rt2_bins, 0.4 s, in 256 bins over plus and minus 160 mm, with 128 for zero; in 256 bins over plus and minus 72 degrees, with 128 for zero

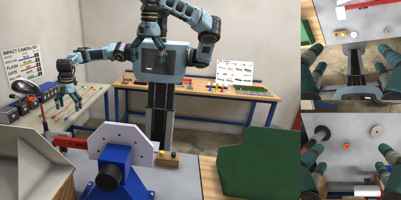R 378 -425 1053, 6 1 -100, -8 100 0, 90, tips 19 -53 131, 19 53 131, -19 53 131, -19 -53 131. L 468 19 1365, 0 1 -100, -7 -100 -1, 90, tips 19 53 131, 19 -53 131, -19 -53 131, -19 53 131. Base. Camera 1203 191 1513, -90 -19 -39, -22 97 4

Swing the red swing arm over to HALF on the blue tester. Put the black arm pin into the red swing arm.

0 169 176 111 148 109 138 100 128 132 128 128 125 129 128 125 129 128 131 129 110 147 60 129 130 102 130 128 117 128 128 139 129 128 139 129 128 117 129 128 128 128
